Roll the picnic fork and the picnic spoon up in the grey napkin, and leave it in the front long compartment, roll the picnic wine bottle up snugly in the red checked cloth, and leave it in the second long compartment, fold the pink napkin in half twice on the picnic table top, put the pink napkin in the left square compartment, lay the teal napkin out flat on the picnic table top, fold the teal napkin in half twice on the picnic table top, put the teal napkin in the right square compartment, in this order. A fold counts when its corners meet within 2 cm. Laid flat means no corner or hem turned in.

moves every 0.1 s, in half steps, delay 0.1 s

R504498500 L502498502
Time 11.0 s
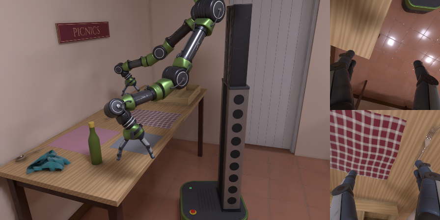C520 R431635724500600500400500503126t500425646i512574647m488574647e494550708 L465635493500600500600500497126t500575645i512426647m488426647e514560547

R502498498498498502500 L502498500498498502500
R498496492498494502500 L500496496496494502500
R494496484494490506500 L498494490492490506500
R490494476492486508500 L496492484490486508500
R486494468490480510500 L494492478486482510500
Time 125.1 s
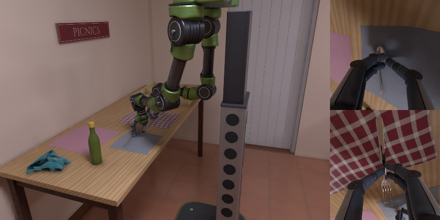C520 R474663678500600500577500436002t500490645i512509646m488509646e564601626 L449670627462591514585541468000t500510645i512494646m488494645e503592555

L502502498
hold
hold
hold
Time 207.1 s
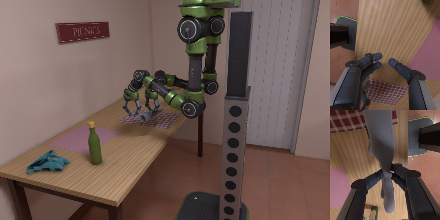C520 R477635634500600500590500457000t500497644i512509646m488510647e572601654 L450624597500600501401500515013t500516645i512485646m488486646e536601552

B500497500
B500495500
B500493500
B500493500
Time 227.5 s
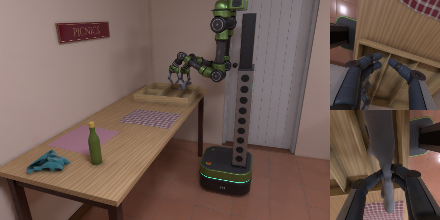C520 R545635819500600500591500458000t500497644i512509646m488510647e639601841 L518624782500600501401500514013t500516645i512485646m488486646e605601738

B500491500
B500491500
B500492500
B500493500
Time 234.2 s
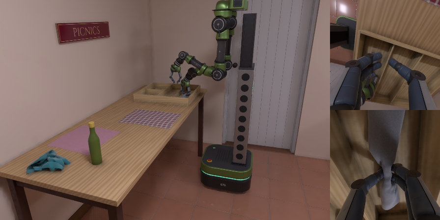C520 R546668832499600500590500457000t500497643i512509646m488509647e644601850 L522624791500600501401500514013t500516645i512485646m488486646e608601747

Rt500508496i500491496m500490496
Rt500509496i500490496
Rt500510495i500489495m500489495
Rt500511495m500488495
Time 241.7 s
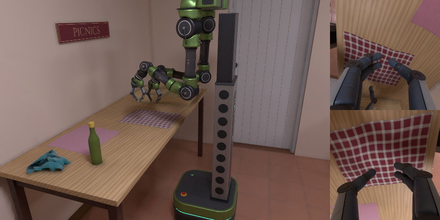C520 R475640711500600501590501457040t500471645i512528647m488528647e572601728 L450624670500600501401500514013t500516645i512485646m488486646e536601625

B501504500
hold
hold
R502504500 L502504500
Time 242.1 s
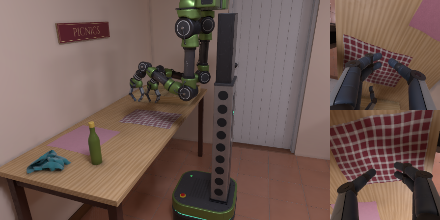C520 R474640710500600501590501457040t500471645i512528647m488528647e571601727 L449624668500600501401500514013t500516645i512485646m488486646e535601624

R500516498e498518500 L500516498e500518500
R500534498e498536500 L502536496e500536500
R502550498e500550500 L502552498e500550500
R502558500e500554500 L502558500e500554500
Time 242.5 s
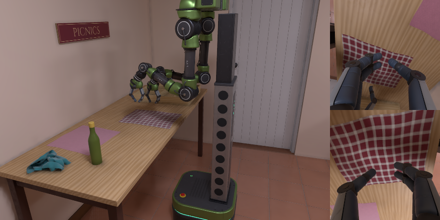C520 R474644709500600501590501457040t500471645i512528647m488528647e571605727 L449628668500600501401500514013t500516645i512485646m488486646e536605624

R502556500e500554500 L502554502e500554500
R502544500e498550500 L502542502e496550502
hold
R502508500
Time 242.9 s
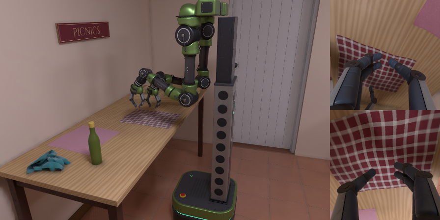C520 R474652709500600501590501457040t500471645i512528647m488528647e571613727 L449637669500600501401500514013t500516645i512485646m488486646e535613624

hold
hold
R506500502t500505500i500495500m500495500 L498504492498498502500t500506500i500494500m500494500
R510500502 L490506486496496502500t500514500i500486500m500485500
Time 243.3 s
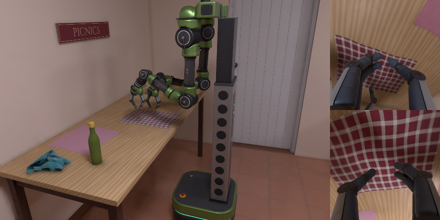C520 R474653710500600501590501457039t500472645i512527647m488527647e571614727 L449637668499600501401499514015t500517645i512485646m488485646e535614624

R516498504i500495500m500495500 L480512476492492504500t500522500i500478500m500477500
R520498504t500505500i500495500m500495500 L472514466488490506500t500526500i500473500m500473500
R526500506500498500500t500505500i500495500m500495500 L465520454486486508500t500527500i500472500m500472500
R530500508t500501500i500499500m500499500 L461520442482484510500t500526500i500473500m500473500
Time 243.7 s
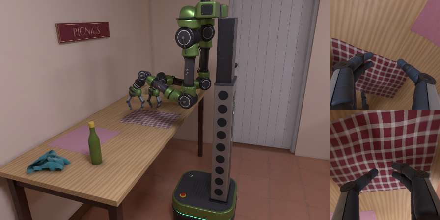C520 R477653710500600501590501457026t500478645i512521647m488521647e574614728 L445640663497600495400497509070t500544646i512458647m488458647e535614625

R534500508t500504499i500496499m500496499 L457522434478482512500
R538500510500498500500t500500501i500499500m500499500 L455522429476482514500
R540500510t500505499i500495499m500496499 L451522423474482514500
R540498510500498500500t500509497i500492498m500493498 L451522419472482514500
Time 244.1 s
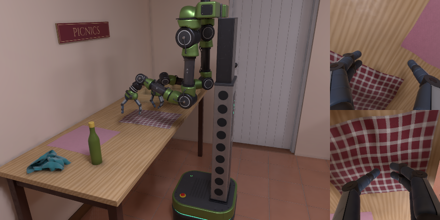C520 R483653712499600501591501458021t500480645i512518646m488518646e580613730 L437643651491598482400491499105t500561646i512440647m488440647e534614625

R540498510500498500500t500501500i500501500m500500501 L451518417470482514500
R540498510t500497501i500503501m500502501 L453516415468484514500
R540498510500498500500i500504501 L457514414468486512500
R540500510 L461512412468488512500
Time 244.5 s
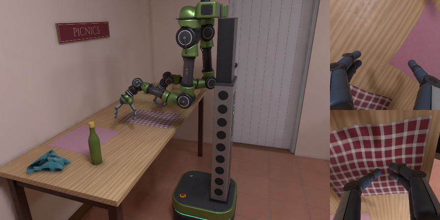C520 R489653713499600500591501459020t500481645i512518646m488518647e586613732 L428647637487592464402483492105t500562646i512440647m488439647e531614626

R538498512500498500500 L465510412466488510500
R538498512 L467508412466490510500
R540498512500498500500 L469506414464492508500
R540498510 L471504414464494508500
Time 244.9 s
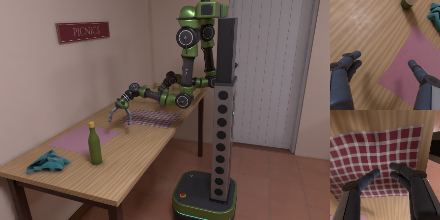C520 R495652715499600500592501460021t500480645i512518646m488518647e593611734 L422648622485583447404476490105t500562646i512440647m488439647e529613626

R540498510500498498500 L475502414462494506500
R540498510500498498500 L479500416462496506500
R540498508500498500500 L481502416462498504500
R538500508500498500500 L483502416462500502500
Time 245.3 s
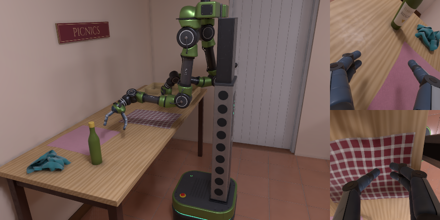C520 R502652717500600500592500461021t500480645i512518646m488518647e599610737 L418648607484569430405471493105t500562646i512440647m488439647e527613626

R538498508500498500500 L483502416460502500500
R538498510500498500500 L483500418460502498500
R538498510500498500500 L483500424460504496500
R538500512500498500500 L483500428460506494500
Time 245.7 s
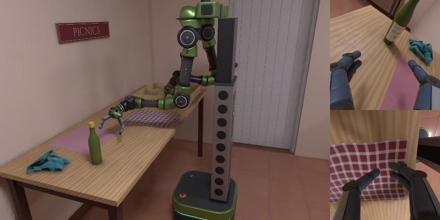C520 R508652718500600500592500462021t500480645i512518646m488518647e605607739 L414648593484552416404470500105t500562646i512440647m488439647e525613626

R538500512500498500500 L485502432460508492500
R540498512500498500500 L485502434458510488500
R540498510500498500500 L487506438460512486500
R538498510500498500500 L487510442462514484500
